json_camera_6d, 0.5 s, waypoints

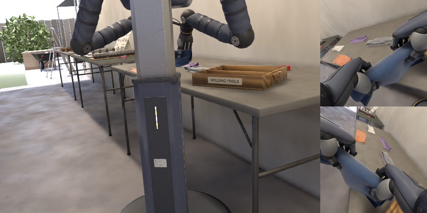R 101 -261 1592, -13 96 26, 9 -25 96, 17, tips 17 33 123, 21 67 125, 4 64 125, -12 62 122, -27 63 109. L -18 -260 1626, 27 95 15, -42 26 -87, 21, tips 16 -30 124, 21 -68 126, 4 -64 125, -13 -62 122, -27 -62 110. Base. Camera 1086, -8 -97 -25
{"right": {"position": [0.101, -0.261, 1.592], "rotation": [-0.988, -0.148, 0.050, 0.087, -0.255, 0.963], "gripper": 0.017, "thumb": [0.017, 0.033, 0.123], "index": [0.021, 0.067, 0.125], "middle": [0.004, 0.064, 0.125], "ring": [-0.012, 0.062, 0.122], "little": [-0.027, 0.063, 0.109]}, "left": {"position": [-0.018, -0.260, 1.626], "rotation": [0.869, -0.167, -0.466, -0.418, 0.256, -0.871], "gripper": 0.021, "thumb": [0.016, -0.030, 0.124], "index": [0.021, -0.068, 0.126], "middle": [0.004, -0.064, 0.125], "ring": [-0.013, -0.062, 0.122], "little": [-0.027, -0.062, 0.110]}, "base": [0.000, 0.000, 0.000]}

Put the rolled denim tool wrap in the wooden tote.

{"right": {"position": [0.101, -0.261, 1.591], "rotation": [-0.988, -0.145, 0.051, 0.087, -0.250, 0.964], "gripper": 0.003, "thumb": [0.017, 0.048, 0.118], "index": [0.021, 0.056, 0.122], "middle": [0.004, 0.061, 0.124], "ring": [-0.012, 0.061, 0.122], "little": [-0.027, 0.063, 0.109]}, "left": {"position": [-0.019, -0.260, 1.626], "rotation": [0.872, -0.163, -0.461, -0.414, 0.256, -0.874], "gripper": 0.007, "thumb": [0.017, -0.047, 0.119], "index": [0.020, -0.056, 0.123], "middle": [0.004, -0.060, 0.124], "ring": [-0.013, -0.059, 0.121], "little": [-0.027, -0.062, 0.110]}, "base": [0.000, 0.000, -0.026]}
